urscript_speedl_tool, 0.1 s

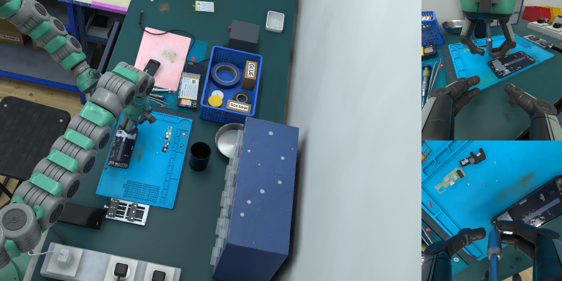R -64 1491 979, 0 100 0, -65 0 -76, 17, tips 0 -17 130, 12 16 131, -12 17 130. L -158 1479 1041, 66 52 -55, -64 0 -77, 40, tips 0 29 145, 12 -28 146, -12 -28 147. Camera 1531, 11 84 53, 99 -13 0

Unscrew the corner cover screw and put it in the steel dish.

speedl(in_tool([0.000, 0.000, 0.000, -0.01, 0.08, 1.05]), a=5) # right
rq_move(221) # right
set_thumb([0.000, 0.000, 0.000]) # right
set_index([0.000, 0.000, 0.000]) # right
set_middle([0.000, 0.000, 0.000]) # right
speedl(in_tool([0.000, 0.000, 0.000, 0.00, 0.00, 0.00]), a=5) # left
rq_move(174) # left
set_thumb([0.000, 0.000, 0.000]) # left
set_index([0.000, 0.000, 0.000]) # left
set_middle([0.000, 0.000, 0.000]) # left
